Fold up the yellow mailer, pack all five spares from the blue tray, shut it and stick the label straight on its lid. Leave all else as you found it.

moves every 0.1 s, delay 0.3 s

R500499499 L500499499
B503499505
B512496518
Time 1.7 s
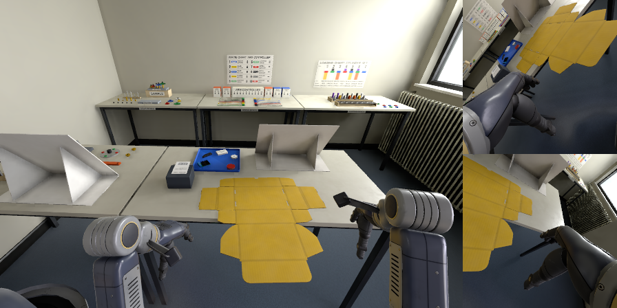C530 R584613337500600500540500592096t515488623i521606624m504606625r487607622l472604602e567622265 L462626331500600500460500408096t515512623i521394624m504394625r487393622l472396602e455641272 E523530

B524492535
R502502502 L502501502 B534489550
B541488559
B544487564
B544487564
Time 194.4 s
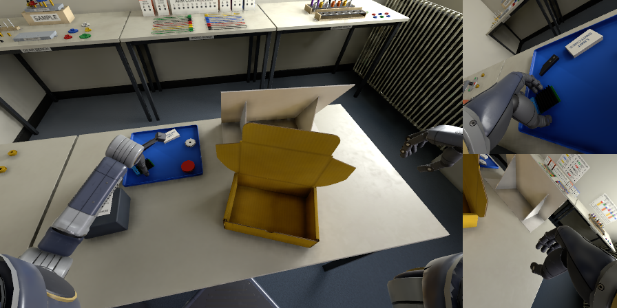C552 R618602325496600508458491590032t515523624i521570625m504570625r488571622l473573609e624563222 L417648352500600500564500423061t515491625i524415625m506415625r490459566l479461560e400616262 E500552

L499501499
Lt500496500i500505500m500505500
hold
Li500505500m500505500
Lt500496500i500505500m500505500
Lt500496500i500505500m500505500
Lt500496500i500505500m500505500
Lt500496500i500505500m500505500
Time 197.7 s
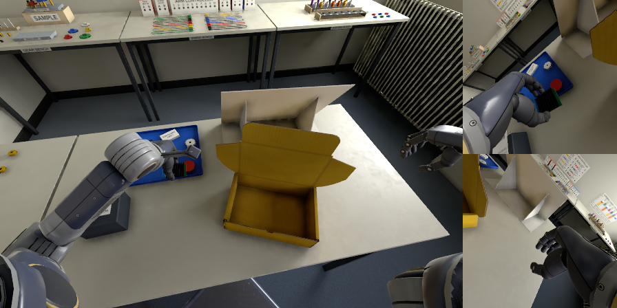C552 R618603325496600508458491590032t515523624i521570625m504570625r488571622l473573609e623563222 L458621330500600500510500400040t515483624i524428625m506428625r490458556l478458551e400610273 E500552

L555500484500512499500e537496534
L556501486500510499500e542495532
L556501486500510499500e545493528
L556501486500510499500e546492523
L556501486500510499500e547491519
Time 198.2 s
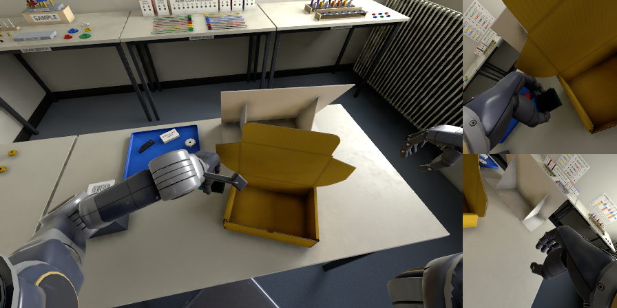C552 R618602325496600508458491590032t515523624i521570625m504570625r488571622l473573609e623562222 L488620319500600500479500402040t515483624i524428625m506428625r490457556l478458551e415608291 E500552

L556501486500510499500e547491514
L556501486500510499500e546490511
L555502486500510499500e545489507
L547507488500508499500e536493502
L535516491500506499500e523500497
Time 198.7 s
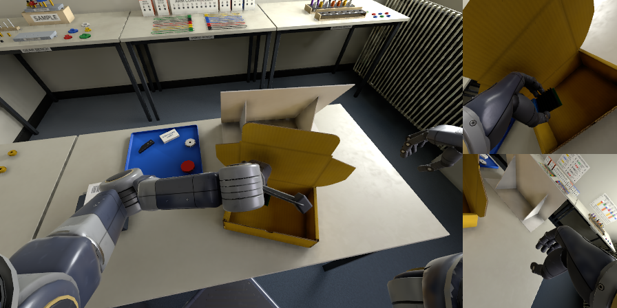C552 R618602325496600508458491590032t515523624i521570625m504570625r488571622l473573609e623562222 L516621312500600500463500407040t515483624i524428625m506428625r490457556l478458551e440603303 E500552

L521528494501504499500e508508493
L507539498e495515490
L500541500e489517489
L498537500e490515490
L498529499
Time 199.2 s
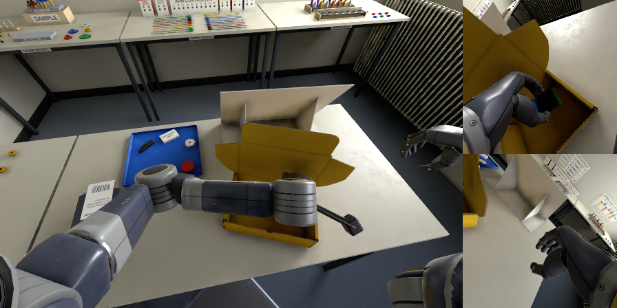C552 R618603325496600508458491590032t515523624i521570625m504570625r488571622l473573609e623563222 L542628306499600500449500414040t515483624i524428625m506428625r490457556l478458551e457602304 E500552

L498522499500500500500
L499513499
L499505499
hold
hold
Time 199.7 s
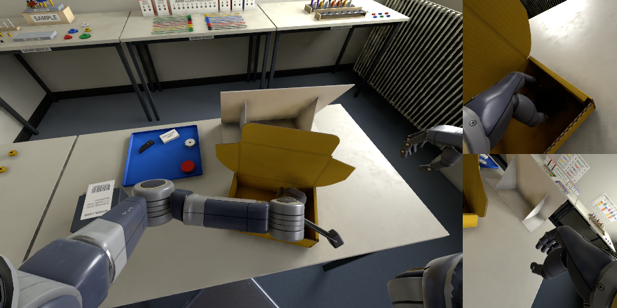C552 R618603325496600508458491590032t515523624i521570625m504570625r488571622l473573609e623563222 L543647306500600500449500414040t515483624i524428625m506428625r490457556l478458551e453609298 E500552

hold
hold
hold
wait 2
Lt501488498i499507499m500506499
Lt500501500i500501500m500501500
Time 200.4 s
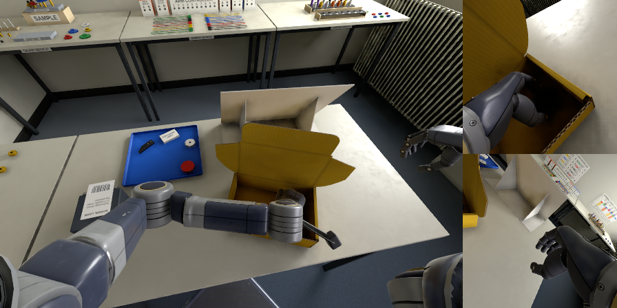C552 R618603325496600508458491590032t515523624i521570625m504570625r488571622l473573609e623563222 L543648306500600500449500414040t515483624i524428625m506428625r490457556l478458551e452609298 E500552

Lt500502500i500498500m500499500
Lt500502500i500497500m500497500
Lt500502500i500496500m500496500
Lt500506500i500491500m500491500r500501502l500501501
Lm500492500r500503503l501503503
Lt500503500i500494500r500502506l500501504
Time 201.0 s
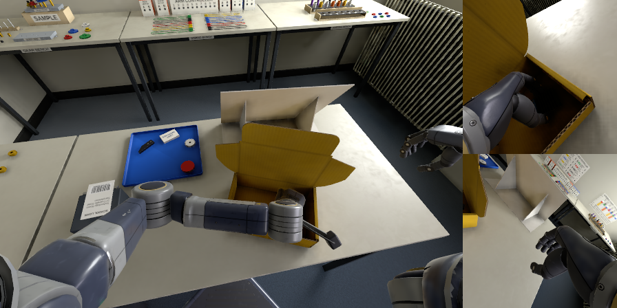C552 R618603325496600508458491590032t515523624i521570625m504570625r488571622l473573609e623563222 L543648306500600500449500414045t515486624i524426626m506426625r490457556l478458551e452609298 E500552

Lr500501504l500501503
Lt500499500r500500503l500500506
L499494499r500500502
L499485499r500500502
L499471499r500500502
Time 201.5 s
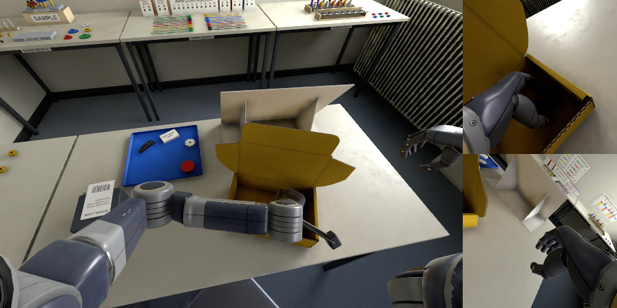C552 R618603325496600508458491590032t515523624i521570625m504570625r488571622l473573609e623563222 L543648306500600500449500414059t515491624i524417626m506417625r490460560l478460554e452609298 E500552

L499457499r500500502e510482513
L496452500r500500502e509479515
L490455501r500500502e504482513
L477465503e490490509
L461479506500501500500e470500503
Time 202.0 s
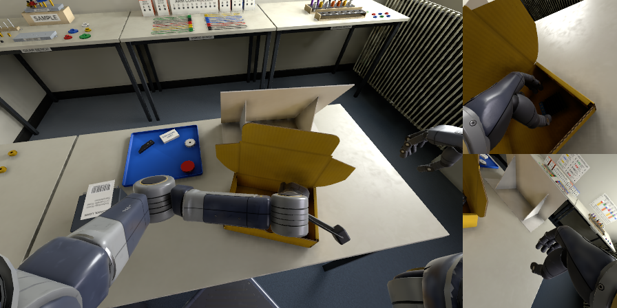C552 R618603325496600508458491590032t515523624i521570625m504570625r488571622l473573609e623563222 L543636306500600500449500414058t515490624i524417626m506417625r490460564l478460559e455605301 E500552

L449491509e455507497
L442497510e447510490
L440498510e444510483
L441498510e443509477
L441499509e444508470
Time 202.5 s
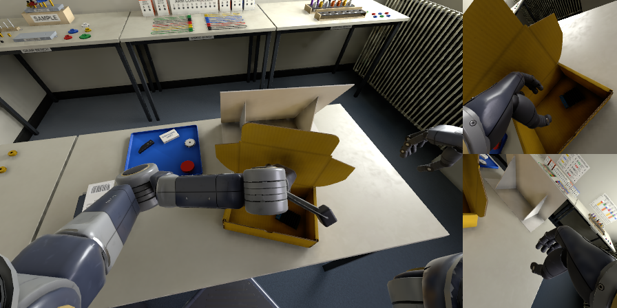C552 R618602325496600508458491590032t515523624i521570625m504570625r488571622l473573609e623562222 L527620309501600500448501414058t515490624i524417626m506417625r490460566l478460559e443602304 E500552

L441499510500501501500e446507464
L441499511e451505458
L442499512e457503455
L446501516e465501457
L452504523500501500500
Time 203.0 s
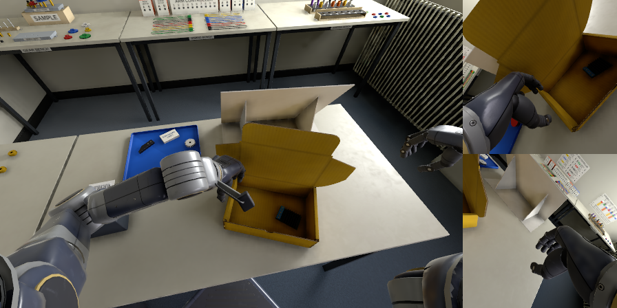C552 R618603325496600508458491590032t515523624i521570625m504570625r488571622l473573609e623563222 L498620314501600500448501415058t515490624i524417626m506417625r490460566l478460559e412607289 E500552

L460508532
L468512540500501501500
L472514544500501501500
L474515546500501500500
L475515546500501500500e498491511
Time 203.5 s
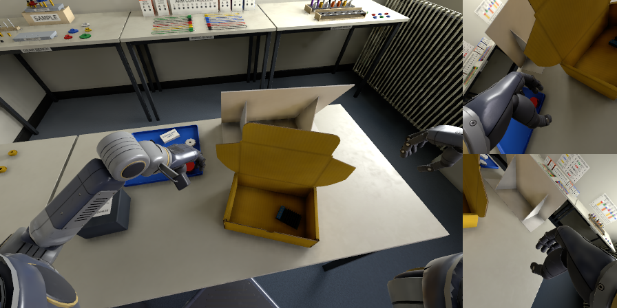C552 R618602325496600508458491590032t515523624i521570625m504570625r488571622l473573609e624563223 L468621327501600500447501415058t515490624i524417626m506417625r490460566l478460559e395608269 E500552

L475514546501502500500e499489515
L480511535e501493512
L491505516
hold
hold
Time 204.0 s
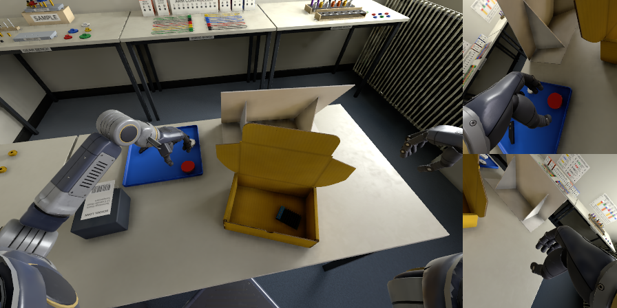C552 R618603325496600508458491590032t515523624i521570625m504570625r488571622l473573609e623563222 L453630353500600499444499417058t515490624i524417626m506417625r490460566l478460559e394604273 E500552

hold
hold
hold
L500501499
hold
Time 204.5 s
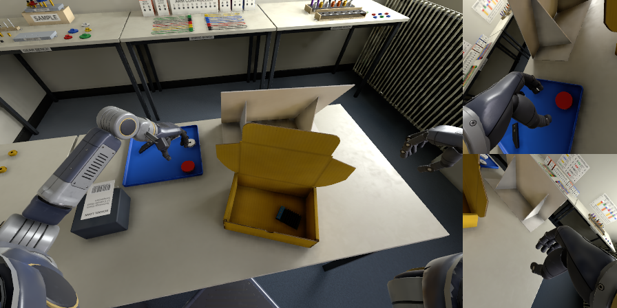C552 R618603325496600508458491590032t515523624i521570625m504570625r488571622l473573609e623563222 L451631357500600500444500417058t515490624i524417626m506417625r490460566l478460559e394603275 E500552

hold
hold
L509514492t500503500i500496500m501496500
L518527487
L517528489
L510524493
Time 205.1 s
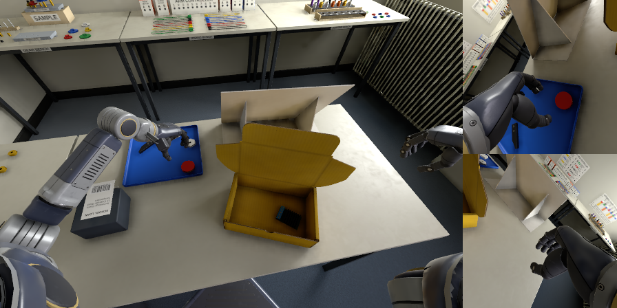C552 R618603325496600508458491590032t515523624i521570625m504570625r488571622l473573609e623563222 L452631357500600500444500417058t515490624i524417626m506417625r490460566l478460559e395603274 E500552

L503522496
L500519498e502505495
L499511499
hold
hold
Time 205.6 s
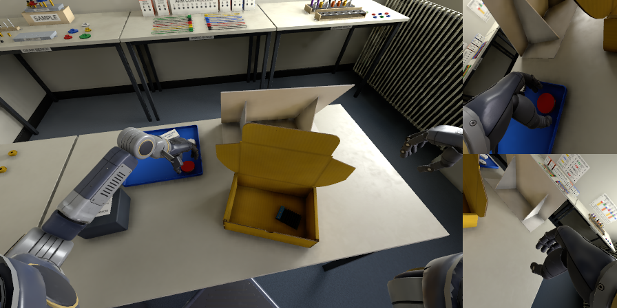C552 R618603325496600508458491590032t515523624i521570625m504570625r488571622l473573609e623563222 L458646353500600500444500417065t515493624i524413626m507413625r490460566l478460559e399612269 E500552

Lm499499500
Lt500496500i500503500m499504500
Lt500495500i500504500m500505500
Li500504500m500505500
Lt500496500i500504500m500505500
Lt500496500i500505500m500505500
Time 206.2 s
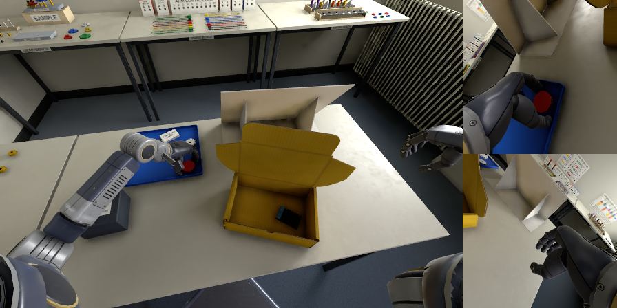C552 R618602325496600508458491590032t515523624i521570625m504570625r488571622l473573609e623563222 L458648353500600500444500417062t515492624i524414626m506414625r490460566l478460559e399612269 E500552

Lt500496500m500505500
Lt500496500i500505500m500505500
Lt500496500i500505500m500505500
Lt500496500i500505500m500505500
L499499499t500501500i500506500m500501500
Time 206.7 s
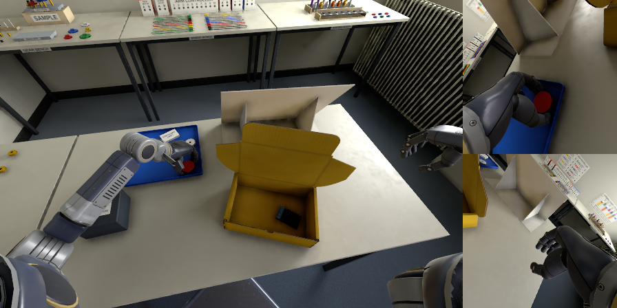C552 R618602325496600508458491590032t515523624i521570625m504570625r488571622l473573609e623563222 L458648353500600500444500417050t515486624i524420626m506422625r490460566l478460559e399612269 E500552

L499492499i500506500m500499500
L499482500t500498500i500501500m500501500
L500470500t501487499i499503499m500505499r500500499l501500499
L500461499t502478496i499506498m500510497r500500497l501500497
L499456499t502475495i498511498m500511497
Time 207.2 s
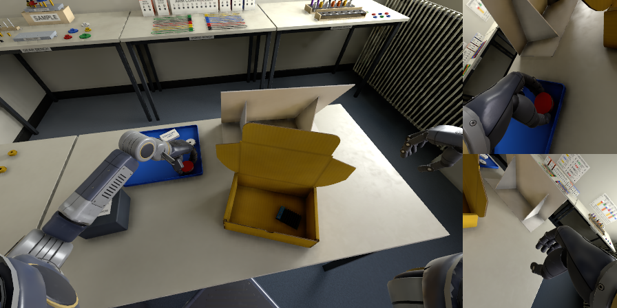C552 R618602325496600508458491590032t515523624i521570625m504570625r488571622l473573609e623563222 L458646352500600500444500417046t515487625i524427626m506425625r490460566l478460559e399611269 E500552

L499458499i499512498m500511497r500500497e491478517
L500474499t501478495i498513497m500513496r500500497l500500498
L500491499l501500498
Lm499512497r500500497l501499498
Li499512498r500500497l500499498
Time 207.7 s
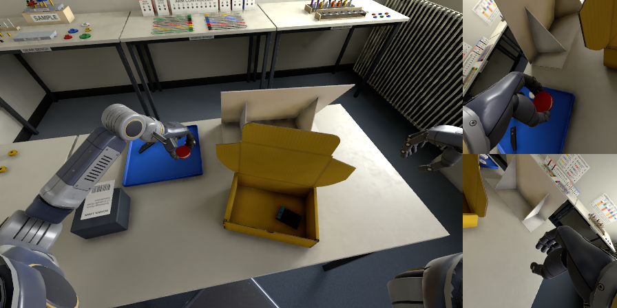C552 R618602325496600508458491590032t515523624i521570625m504570625r488571622l473573609e623563222 L458625353500600501444500417040t515482624i524426625m506427625r490460563l479460556e395603276 E500552

L500499495
L507496476t502477495r500499497l500500498
L516493456500499500500
L520491446l500499498
L521491446e500507489
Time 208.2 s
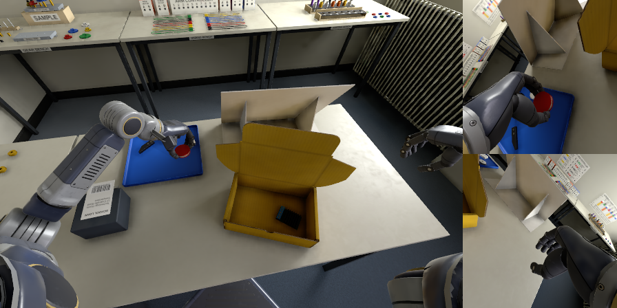C552 R618603325496600508458491590032t515523624i521570625m504570625r488571622l473573609e623563222 L459624352500600500444500417040t515482624i524427625m506428625r490460559l479459553e395602277 E500552

L525493453499499500500r499498499
L531495461
L540498470
L548500479
L553501485e538496545
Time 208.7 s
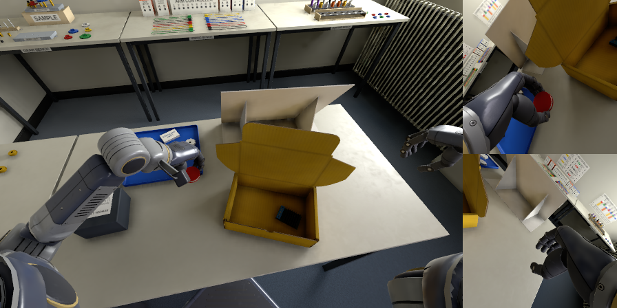C552 R618602325496600508458491590032t515523624i521570625m504570625r488571622l473573609e624563223 L472620324500600500445500416040t515482624i524427625m506428625r490458556l478458551e395607271 E500552

L555501487e544494545
L556501488e550494539
L556501488e554493533
L555502488e554493526
L551505488e550494517
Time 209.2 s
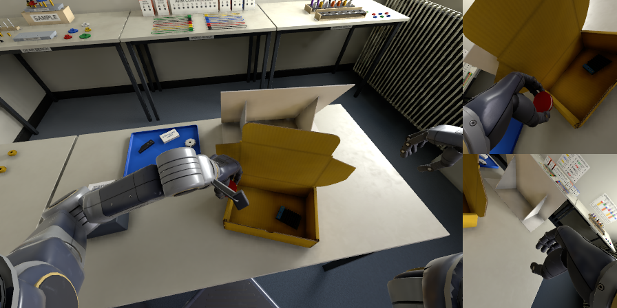C552 R618602325496600508458491590032t515523624i521570625m504570625r488571622l473573609e623562222 L499620314499600499445499416040t515482624i525427625m505428625r490458556l478458551e413606291 E500552

L539514491500499499500e535500506
L526524494e518506497
L512534496e502513490
L502540498e491517486
L498538499e489516485
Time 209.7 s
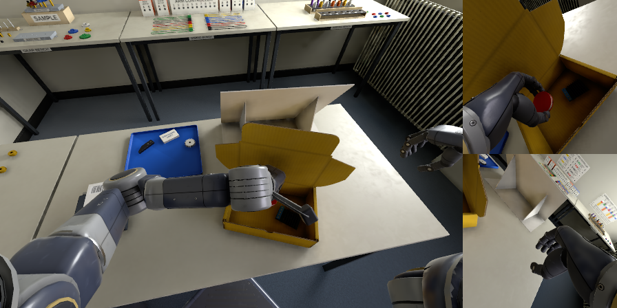C552 R618603325496600508458491590032t515523624i521570625m504570625r488571622l473573609e623562222 L526625309499600499446499416040t515482624i525427625m505428625r490458556l478458551e439603303 E500552

L498532499e491512488
L499525499t501477495m501511497
L499517499
L499508499
hold
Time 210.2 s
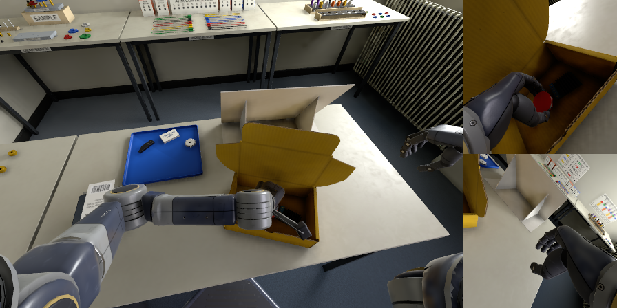C552 R618602325496600508458491590032t515523624i521570625m504570625r488571622l473573609e623562222 L528644309500600499446499416040t515482624i525427625m505428625r490458556l478458551e437611297 E500552

L499500499501500500500
hold
hold
hold
hold
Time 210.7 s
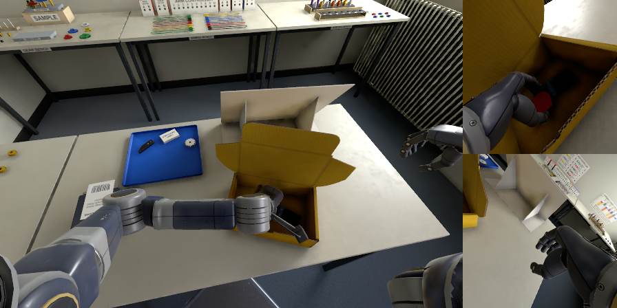C552 R618602325496600508458491590032t515523624i521570625m504570625r488571622l473573609e623562222 L528648309500600500446500416040t514482624i525427625m506428625r490458556l478458551e436612295 E500552

L499498499
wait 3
Lt501488498i498506499m500506498
Lt499500500i500501500m500501500
Lt500502500i500498500m500499500
Lt500502500i500497500m500497500
Lt500503500i500496500m500496500
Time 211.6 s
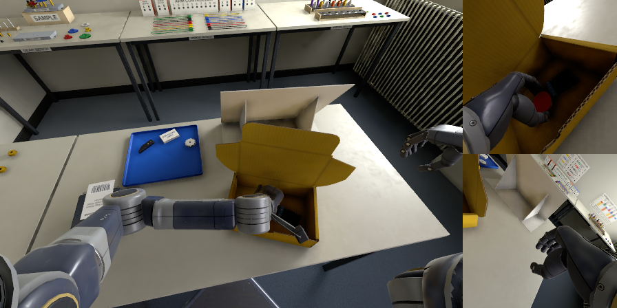C552 R618602325496600508458491590032t515523624i521570625m504570625r488571622l473573609e623562222 L528648309500600500446500416040t514482624i525427625m506427625r490458556l478458551e436612295 E500552

Lt500507500i500491500m500490500r500501502l500501501
Lt501510500i499489500m500488500r501503503l500500503
Lt501506500m500491500r500502506l500501503
Li499496500r500501504l501502506
Lr500500503
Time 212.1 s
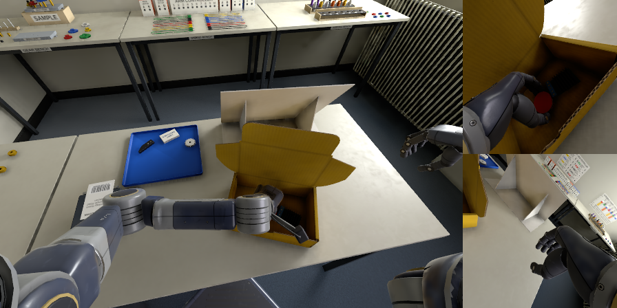C552 R618602325496600508458491590032t515523624i521570625m504570625r488571622l473573609e623562222 L528648309500600500446500416050t514487624i525422626m506422626r490458556l478458551e436612295 E500552

L499495500r500500502l500500503
L499486500r500500502l500500502
L499472499r500500502
L499458499r500500502e510484516
L496452499r500500502e510480518
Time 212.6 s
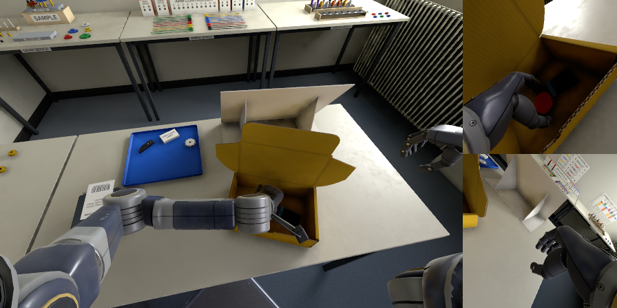C552 R618602325496600508458491590032t515523624i521570625m504570625r488571622l473573609e623562222 L528647309500600500446500416065t515493624i524413626m506413626r490460562l479461558e436612295 E500552

L491454500e507481516
L479465503500498500500e494488509
L462479506500496500500e475497498
L449490508500495500500e460505487
L443496509500495500500e453507479
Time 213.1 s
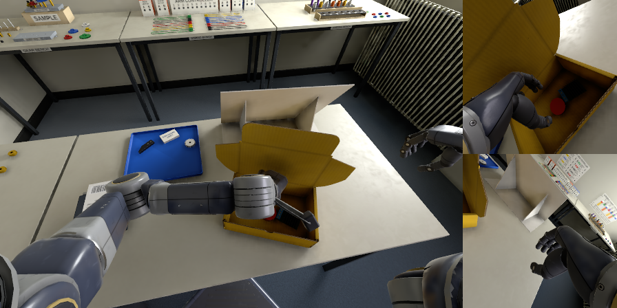C552 R618603325496600508458491590032t515523624i521570625m504570625r488571622l473573609e623563222 L527628309500600500446500416065t515493624i524413626m506413626r490460565l478461559e440605302 E500552

L441498510499494500500e451508473
L442498510499494501500e453507468
L443498511500494501500e456505463
L443498512500494501500e460504460
L446499517500494501500e467502462
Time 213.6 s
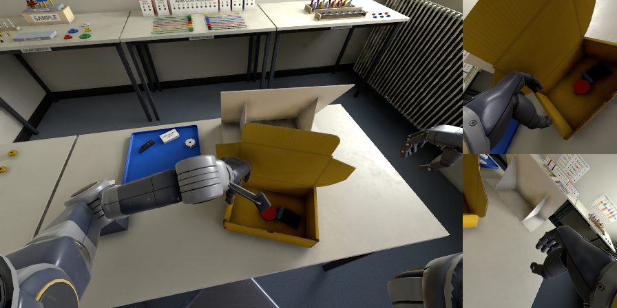C552 R618602325496600508458491590032t515523624i521570625m504570625r488571622l473573609e623563222 L500620314501600500455500411065t515493624i524413626m506413626r490460566l478461559e418607294 E500552

L451500525500494500500e475499470
L457501534500494500500e483496481
L463502543500493500500e489493494
L466502547500493500500e493491503
L467502548500493500500e496490508
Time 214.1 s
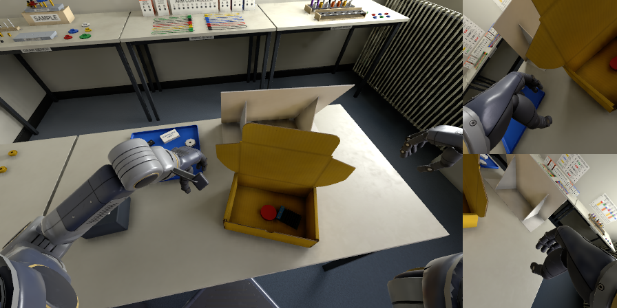C552 R618603325496600508458491590032t515523624i521570625m504570625r488571622l473573609e623563222 L473619322500600500464500407065t515493624i524413626m506413626r490460566l478461559e399609274 E500552

L469503549501493500500e498490511
L472505549501492501500e501490515
L479508548501491500500e506491520
L489512548501491500500e511492524
L499517548501489500500e517493528
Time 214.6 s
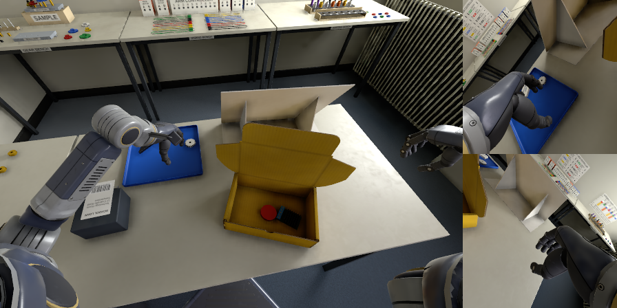C552 R618602325496600508458491590032t515523624i521570625m504570625r488571622l473573609e623563222 L451621350500600499477499403065t515493624i524413626m506413626r490460566l478461559e395603275 E500552

L507521548501488501500e523494530
L508518536502491501500e521496524
L505508515
L502501502501498500500
hold
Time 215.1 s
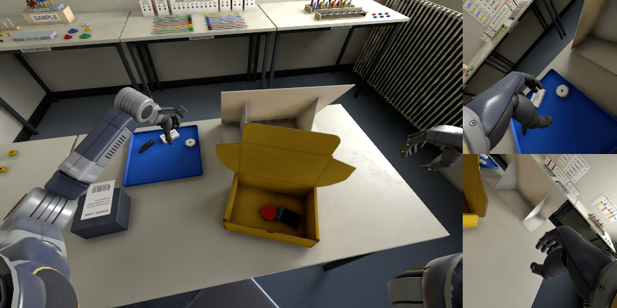C552 R618602325496600508458491590032t515523624i521570625m504570625r488571622l473573609e624563222 L446627374501600499494499400065t515493624i524413626m506413626r490460566l478461559e402599289 E500552

hold
L513514499501501500500
L524528500
L522530500
L514525499
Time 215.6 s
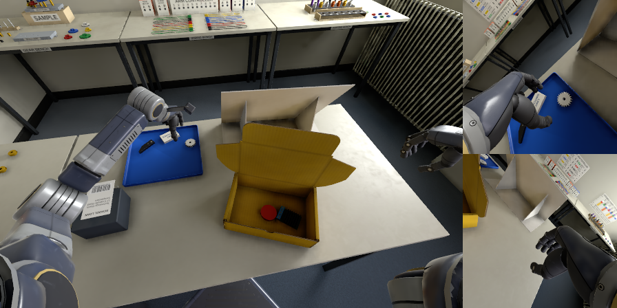C552 R618602325496600508458491590032t515523624i521570625m504570625r488571622l473573609e623563222 L448631381500600500500500400065t515493624i524413626m506413626r490460566l478461559e405598292 E500552

L506522499
L500520499e502505497
L499511499
L499503499
hold
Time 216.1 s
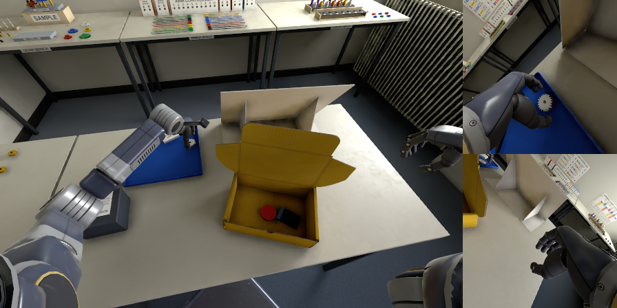C552 R618603325496600508458491590032t515523624i521570625m504570625r488571622l473573609e623563222 L457645381500600500500500400065t515493624i524413626m506413626r490460566l478461559e411604291 E500552

Lm501500500
Lt500495500i500503500m501504500
Li500504500m501505500
Lt500495500m500505500
Lt500496500i500504500m500505500
Lt500496500i500505500m500505500
